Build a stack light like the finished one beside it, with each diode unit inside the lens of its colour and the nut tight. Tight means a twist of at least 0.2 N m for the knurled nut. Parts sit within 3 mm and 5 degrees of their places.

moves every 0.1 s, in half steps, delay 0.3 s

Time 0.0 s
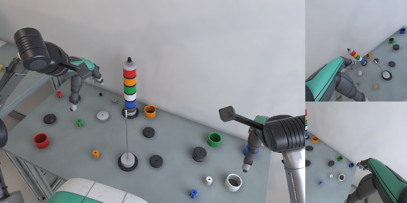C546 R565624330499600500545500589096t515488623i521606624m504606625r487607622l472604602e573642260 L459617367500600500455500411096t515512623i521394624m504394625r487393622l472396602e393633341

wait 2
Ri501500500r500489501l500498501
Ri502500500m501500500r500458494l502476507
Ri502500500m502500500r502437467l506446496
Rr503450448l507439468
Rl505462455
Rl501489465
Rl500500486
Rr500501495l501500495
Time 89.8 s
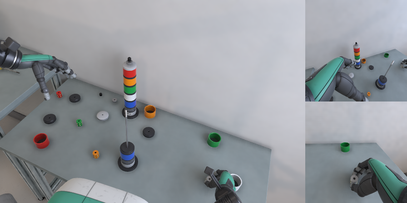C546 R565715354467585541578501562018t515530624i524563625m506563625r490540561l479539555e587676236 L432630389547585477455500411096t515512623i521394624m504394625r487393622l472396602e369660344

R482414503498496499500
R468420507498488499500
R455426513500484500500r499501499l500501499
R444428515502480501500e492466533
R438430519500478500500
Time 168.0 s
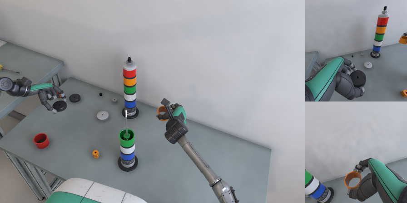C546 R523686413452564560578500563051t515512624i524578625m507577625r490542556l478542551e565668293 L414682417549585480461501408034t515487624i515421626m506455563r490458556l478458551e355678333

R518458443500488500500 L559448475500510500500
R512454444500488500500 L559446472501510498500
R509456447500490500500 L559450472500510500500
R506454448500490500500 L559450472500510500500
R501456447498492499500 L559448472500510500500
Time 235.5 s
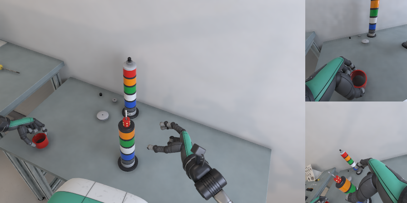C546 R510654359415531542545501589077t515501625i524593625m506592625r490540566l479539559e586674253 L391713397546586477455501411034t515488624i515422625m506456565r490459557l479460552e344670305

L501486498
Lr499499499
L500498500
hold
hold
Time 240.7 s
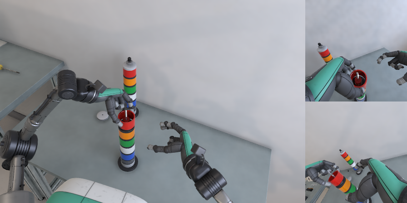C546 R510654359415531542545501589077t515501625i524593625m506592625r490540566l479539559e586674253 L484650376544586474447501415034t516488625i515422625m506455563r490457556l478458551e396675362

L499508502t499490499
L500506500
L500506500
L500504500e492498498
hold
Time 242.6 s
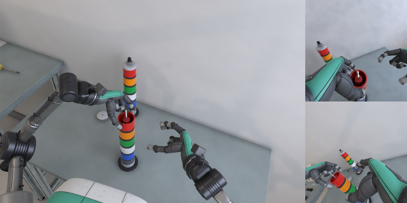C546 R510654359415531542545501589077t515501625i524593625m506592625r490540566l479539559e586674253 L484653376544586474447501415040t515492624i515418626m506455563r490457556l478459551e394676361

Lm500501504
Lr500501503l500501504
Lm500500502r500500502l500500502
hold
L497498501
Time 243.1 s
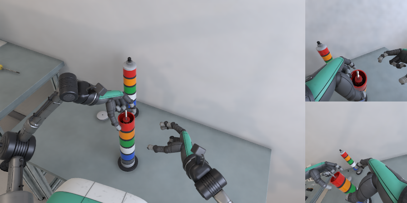C546 R510654359415531542545501589077t515501625i524593625m506592625r490540566l479539559e586674253 L484653376544586474447501415049t515497625i515409626m506457573r490460565l479461558e394676361

L484498507
L470498515
L457498525
L447498534
L440506546500496500500
L438518556500492500500
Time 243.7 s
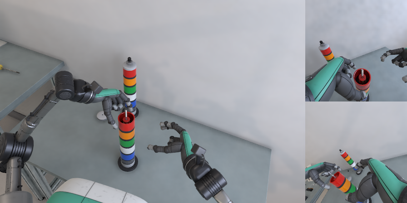C546 R510654359415531542545501589077t515501625i524593625m506592625r490540566l479539559e586674253 L480653379544586474447501415049t515497625i515409626m506456575r490459566l478461560e392676361

L448536564499488502500
L457548568499484502500
L463552569502482501500
L462552571502482501500
L461556570502482501500
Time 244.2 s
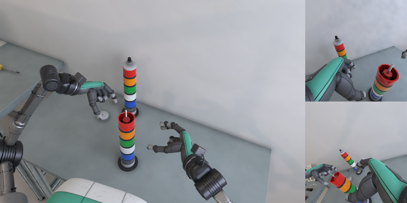C546 R510654359415531542545501589077t515501625i524593625m506592625r490540566l479539559e586674253 L467657391545586475452500412049t515497625i515409626m506456575r490459566l478461560e383680357

L463558569502482501500e474512485
L464558567502482501500
L467558567502484501500
L474562563500488500500
L478568564
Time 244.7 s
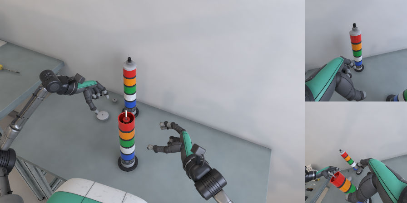C546 R510654359415531542545501589077t515501625i524593625m506592625r490540566l479539559e586674253 L457673412548586484468500405049t515497625i515409626m506456575r490459566l478461560e376685354

L485574563
L490578559
L493574547502498501500
L494564534
L495554520
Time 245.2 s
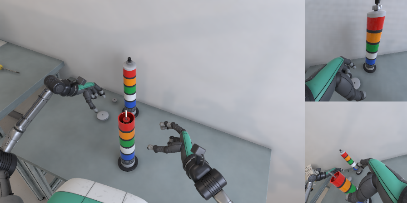C546 R510654359415531542545501589077t515501625i524593625m506592625r490540566l479539559e586674253 L451691430548586487474500403049t515497625i515409626m506456575r490459566l478461560e376689353

L498548511
L500538504
L499528502
hold
hold
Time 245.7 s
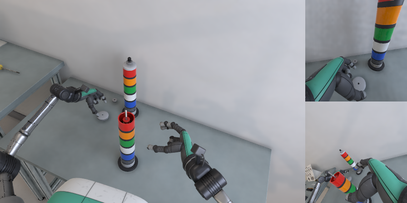C546 R510654359415531542545501589077t515501625i524593625m506592625r490540566l479539559e586674253 L450705436548587488475500403049t515497625i515409626m506456575r490459566l478461560e377695353

hold
L501504498
L500510500e495496497
L498516499
L498516499
L501520498
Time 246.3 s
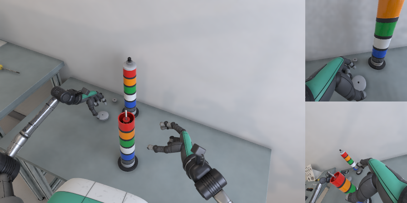C546 R510654359415531542545501589077t515501625i524593625m506592625r490540566l479539559e586674253 L450709437548587488475501403049t515497625i515409626m506456575r490459566l478461560e376696352

L500520500
L500518500
L500516500
L498516499
L498514499
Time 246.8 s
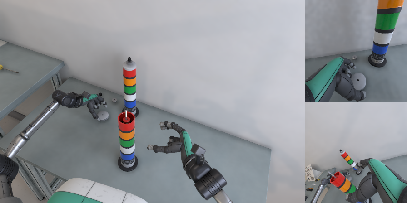C546 R510654359415531542545501589077t515501625i524593625m506592625r490540566l479539559e586674253 L450714437548587488475501403049t515497625i515409626m506456575r490459566l478461560e375696351

L498510499
L498508499
hold
hold
hold
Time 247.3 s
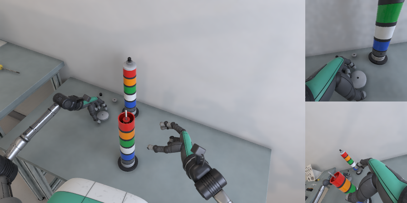C546 R510654359415531542545501589077t515501625i524593625m506592625r490540566l479539559e586674253 L450718437548587488475501403049t515497625i515409626m506456575r490459566l478461560e374697351

Lt500496500i500504500
hold
Lt500496500i500504500
Lt500496500i500504500
Lt500496500i500504500
Li500504500
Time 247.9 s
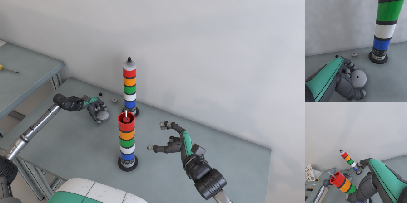C546 R510654359415531542545501589077t515501625i524593625m506592625r490540566l479539559e586674253 L450719436548587488475501403044t515494625i515413626m506456575r490459566l478461560e374697350

Lt500497500i500504500
Lt500497500i500505500
Lt500497500i500505500
Lt500497500i500505500
Li500503500m500500499r500500499
Lt500493499i500506499m500500497r500500497l500500498
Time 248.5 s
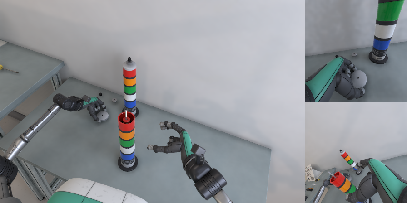C546 R510654359415531542545501589077t515501625i524593625m506592625r490540566l479539559e586674253 L450719436548587488475501403036t515489625i515419626m506456575r490459566l478461560e374697350

Lt501491499i501508499l501500497
Lt501490499i501509499m500500497r500500497
Li501510499m500500497r500500497l501499497
L501496498m500500497
L501494498m500500497r500500497l500500498
L501490498m500500497l500500498
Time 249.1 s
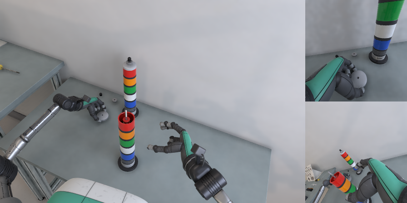C546 R510654359415531542545501589077t515501625i524593625m506592625r490540566l479539559e586674253 L450719436548587488475501403034t515487624i515421625m506456571r490459563l479461557e374697350

L501488498m500500497r500499497l500500498
L501484498
L500482500t500491499m500500497r500499497l500499498
L500480500
L501480498
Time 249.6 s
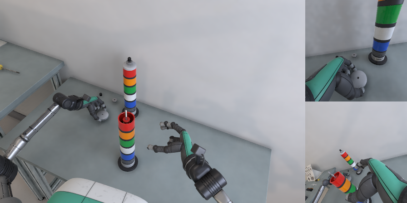C546 R510654359415531542545501589077t515501625i524593625m506592625r490540566l479539559e586674253 L450717436548587488475501403034t515487624i515422625m506456566r490459559l479460553e374697351

L501484498m500499499r500499499l500499499
hold
hold
hold
L498492499
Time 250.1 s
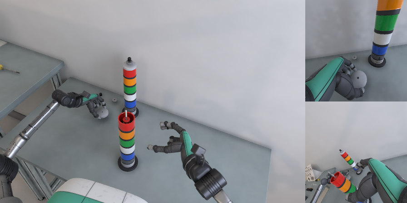C546 R510654359415531542545501589077t515501625i524593625m506592625r490540566l479539559e586674253 L450713436548587488475501403034t515488624i515422625m506456563r490458556l478458551e375696351

L498482499
L498468499
L501456498
L504444493500502500500
L508436484500504500500
L511434469500506500500
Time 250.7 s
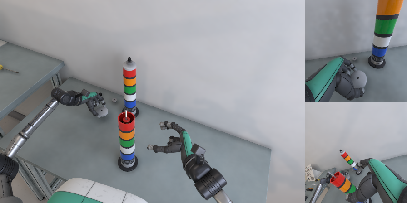C546 R510654359415531542545501589077t515501625i524593625m506592625r490540566l479539559e586674253 L450710436548587488475501403034t515488624i515422625m506455563r490458556l478458551e375695352

L514436462500508500500
L515438460500510500500e501478503
L517440459500510500500
L518440457500510500500
L518442457500508500500
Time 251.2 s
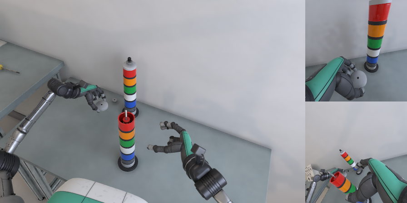C546 R510654359415531542545501589077t515501625i524593625m506592625r490540566l479539559e586674253 L452694431548587486471501404034t515488624i515422625m506455563r490458556l478458551e377691353

L518438457500508500500
L518438455498510499500
L517438456498510499500
L516438458500510500500
L517436459500510500500
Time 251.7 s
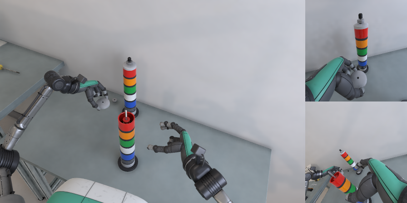C546 R510654359415531542545501589077t515501625i524593625m506592625r490540566l479539559e586674253 L457678420546587483464501407034t515488624i515422625m506455563r490458556l478458551e378687355

L517438459500508500500
L516440458500508500500
L514442457500510500500
L517440456500510500500e521468508
L518440457499508502500
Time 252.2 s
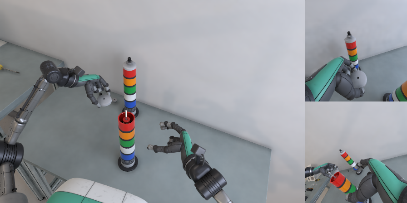C546 R510654359415531542545501589077t515501625i524593625m506592625r490540566l479539559e586674253 L461662408545587479456501410034t515488624i515422625m506455563r490458556l478458551e383681358

L518438457500508500500
L518440457498510499500
L518442457498510499500
L523446458500508500500
L530456457500506500500
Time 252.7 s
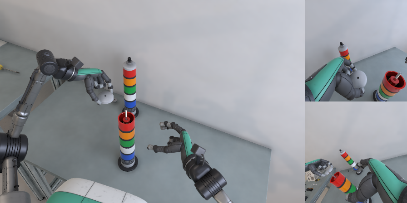C546 R510654359415531542545501589077t515501625i524593625m506592625r490540566l479539559e586674253 L465647397543587475449501414034t515488624i515422625m506455563r490458556l478458551e390673360

L539466458500506500500
L549478457
L553486457
L550494463e522486502
L544498470
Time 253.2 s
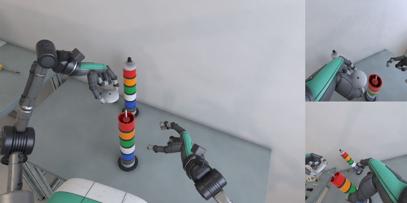C546 R510654359415531542545501589077t515501625i524593625m506592625r490540566l479539559e586674253 L471635387541587472444500417034t515487624i515422625m506455563r490458556l478458551e398665361

L527510479
L513524489
L505524496
L501518498
L498508499
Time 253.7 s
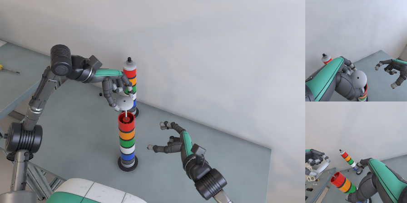C546 R510654359415531542545501589077t515501625i524593625m506592625r490540566l479539559e586673253 L483633377541587472443500418034t515487624i515422625m506455563r490458556l478458551e404663362

L498502499
L500500500
hold
hold
hold
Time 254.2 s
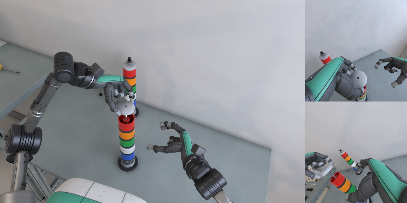C546 R510654359415531542545501589077t515501625i524593625m506592625r490540566l479539559e586673253 L484638376541587472443500418034t515487624i515422625m506455563r490458556l478458551e402666362

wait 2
L501502498
L501506498
L498508499
L498508499
L498508499
L499506497
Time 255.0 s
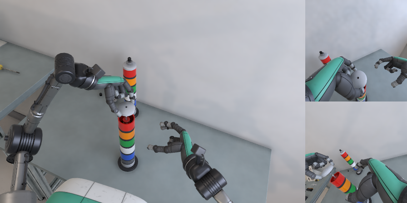C546 R510654359415531542545501589077t515501625i524593625m506592625r490540566l479539559e586673253 L484639376541587472443500418034t515488624i515422625m506455563r490458556l478458551e402667362

hold
L500500500
L500500500
hold
hold
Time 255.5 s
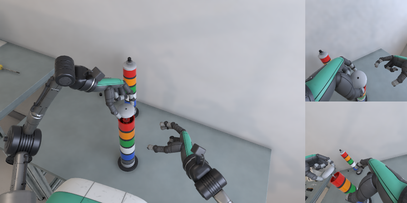C546 R510654359415531542545501589077t515501625i524593625m506592625r490540566l479539559e586673253 L484640376541587472443500418034t515488624i515422625m506455563r490458556l478458551e401668362

L498504499
L500508500
L500514500
L498518499
L498522499
L500522500
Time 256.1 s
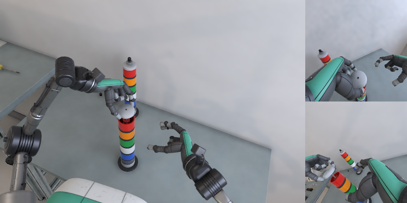C546 R510654359415531542545501589077t515501625i524593625m506592625r490540566l479539559e586673253 L484641376541587472443500418034t515488624i515422625m506455563r490458556l478458551e400669362

L500520500
L500518500
L500512500
L500506500
hold
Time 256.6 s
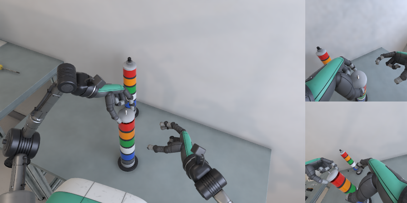C546 R510654359415531542545501589077t515501625i524593625m506592625r490540566l479539559e586673253 L484647376541587472443500418034t515488624i515422625m506455563r490458556l478458551e398673362

L500500500
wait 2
Lt500495500i500504500
Lt500499500i500499500
Lt500501500
Lt500502500i500498500
Lt500502500i500498500
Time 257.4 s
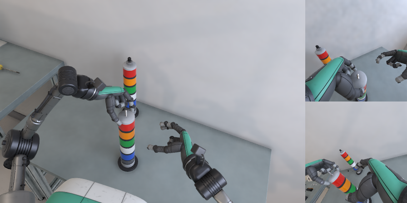C546 R510654359415531542545501589077t515501625i524593625m506592625r490540566l479539559e586673253 L484649376541587472443500418035t515488624i515422625m506455563r490458556l478458551e397674362

Lt500503500i500497500
Lt500507500i500491500m500501504r500500503l500501503
Li500491500m500502507r500501504
Lm500502507r500503504l501502506
Lm500500506r500501505l500501503
Li500499500m500499504l500500503
Lm500499503r500500504l500500502
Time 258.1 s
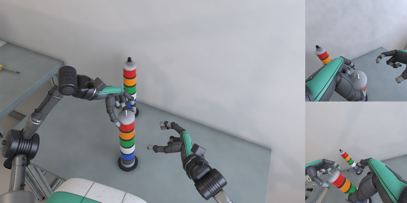C546 R510654359415531542545501589077t515501625i524593625m506592625r490540566l479539559e586673253 L484649376541587472443500418047t514496624i515411626m506457568r490458559l478459554e397674362

Lr500500502
Lt501500500r500500502
Ll500500501
L492498505r500500501
L481496512
L466494522l501501501
L454494531
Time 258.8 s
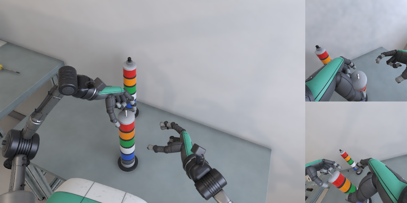C546 R510654359415531542545501589077t515501625i524593625m506592625r490540566l479539559e586673253 L484649376541587472443500418050t515497624i515409626m506456574r490460565l478460558e397674362

L447498543500496500500
L443506552500492500500e465504488
L446518559500488500500
L452530565500482500500
L459536569500478500500t500494500i500505500
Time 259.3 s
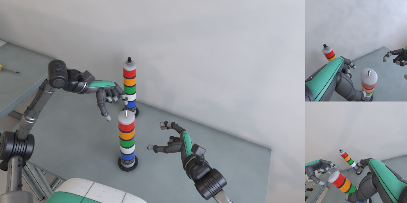C546 R510654359415531542545501589077t515501625i524593625m506592625r490540566l479539559e586673253 L475648383541587472444500417050t515497624i515409626m506456574r490460566l479461560e393675361

L462538568500476500500t500488500i500510500
L462538568501474498500t500487500i500511500
L461538565501474498500t500488500i500511500
L460538567500476500500t500498500i500503500
L457538568500476500500t500493499i501507499m500500498r500500498l500500498
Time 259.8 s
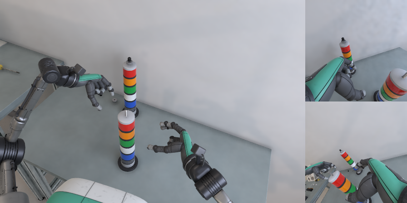C546 R510654359415531542545501589077t515501625i524593625m506592625r490540566l479539559e586674253 L464656401546586479457500409042t515492624i515415626m506456574r490460566l479461560e385678358

L457538568502476501500t500499500i500503500m500500501r500500501l500499500
L457538568502476501500i500503500m500500501r500500501l500500501
L462538568500476500500t500495500i500507499m500500499r500500499l500500499e490506494
L469542568501474498500t500499500i500499500m499500500r499500500l500501500
L479544567501476498500i500498500m500500501
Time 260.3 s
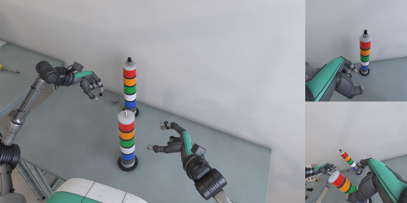C546 R510654359415531542545501589077t515501625i524593625m506592625r490540566l479539559e586674253 L453666419550586489479500402024t515480624i515426625m506456573r490460565l479461559e380682356

L490546564500478500500t500502500r500500501l500500501
L498548562500480500500
L509554559502484501500
L520558556502486501500
L533560555502486501500
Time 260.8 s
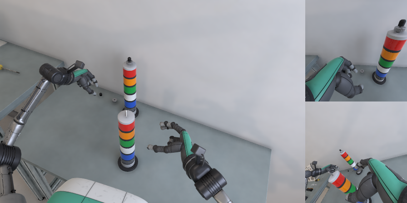C546 R510654359415531542545501589077t515501625i524593625m506592625r490540566l479539559e586674253 L447676436551586499498500400023t515479624i515427625m506456574r490460566l479461559e380684356

L539560551501486498500
L541562548501486498500
L538560541502490501500
L532556533502494501500
L526550523
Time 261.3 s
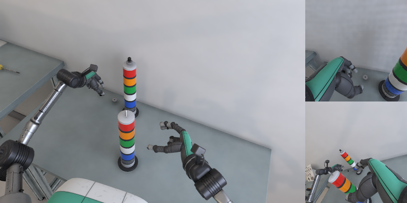C546 R510654359415531542545501589077t515501625i524593625m506592625r490540566l479539559e586674253 L452693453551586506513500401024t515480624i515426625m506456575r490460566l479461560e390688360

L521544515e514510504
L515534509
L510522506
L505512503
hold
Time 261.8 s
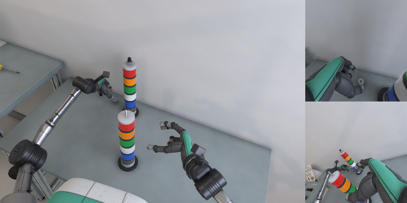C546 R510654359415531542545501589077t515501625i524593625m506592625r490540566l479539559e586674253 L460707461550586509518500402024t515480624i515426625m506456575r490460566l479461560e398692362

hold
hold
L501506498
L503514499
L502520501
L502522501
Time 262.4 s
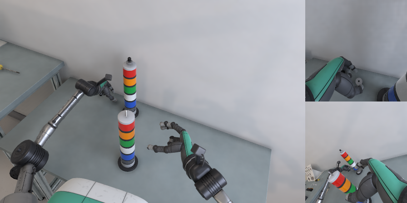C546 R510654359415531542545501589077t515501625i524593625m506592625r490540566l479539559e586674254 L461710462550586510518501402024t515480624i515426625m506456575r490460566l479461560e399693363

L503522499
L503522499
L500516500
L500512500
L498508499
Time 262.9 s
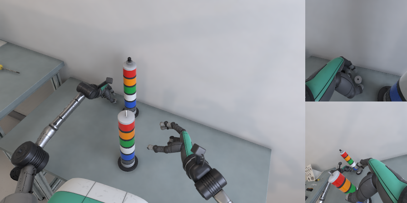C546 R510654359415531542545501589077t515501625i524593625m506592625r490540566l479539559e586674254 L462716462550586509518501402024t515480624i515426625m506456575r490460566l479461560e399695362

L498506499
hold
hold
hold
Lt500495500i500504500
